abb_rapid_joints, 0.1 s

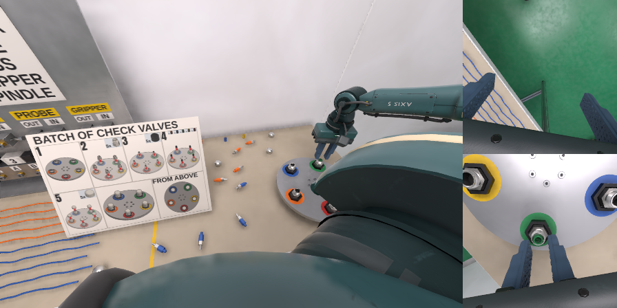R joints 54 106 -76 105 -86 67 -143, 277 -555 98, 0 0 -100, 62 79 0, 22. L joints 102 108 -78 132 -77 110 -129, 237 424 265, 0 0 -100, -42 91 0, 110. Torso joints 454. Base. Head -34 45. Camera 97 -46 535, 59 -40 -70, -56 -83 0
T_ROB_R: MoveAbsJ [54.2,105.7,-76.5,104.7,-86.0,67.2,-142.7], vmax, fine, tool0;
T_ROB_R: g_MoveTo 22.1;
T_ROB_L: MoveAbsJ [101.9,107.5,-78.0,131.7,-76.6,109.6,-128.9], vmax, fine, tool0;
T_ROB_L: g_MoveTo 110.0;
Set_torso [453.8];
Set_base [0.0,0.0,0.0];
Set_head [-34.3,44.7];

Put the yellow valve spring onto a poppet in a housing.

T_ROB_R: MoveAbsJ [54.6,103.9,-73.9,105.1,-88.0,68.4,-141.3], vmax, fine, tool0;
T_ROB_L: MoveAbsJ [101.9,107.5,-78.0,131.6,-76.6,109.6,-128.9], vmax, fine, tool0;
Set_base [-0.1,-0.1,0.0];
